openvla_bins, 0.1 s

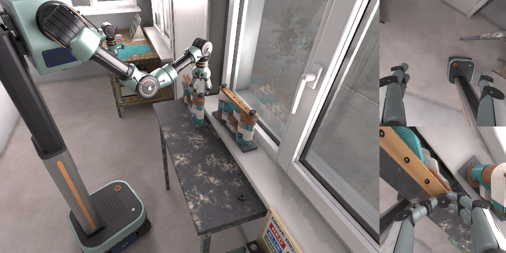R 55 -170 1144, 0 78 62, 94 21 -27, 18, tips 0 -18 145, 12 15 146, -12 17 146. L -477 -385 1457, 0 78 62, 65 47 -59, 126, tips 0 75 145, 12 -74 147, -12 -74 147. Base. Camera 782, 0 -78 -62

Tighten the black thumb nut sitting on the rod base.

128 128 128 128 130 129 6 128 128 128 128 128 128 128 128 128 128 128 128 128 128 128 255 128 128 128 128 128 128 128 128 128 128 128 128
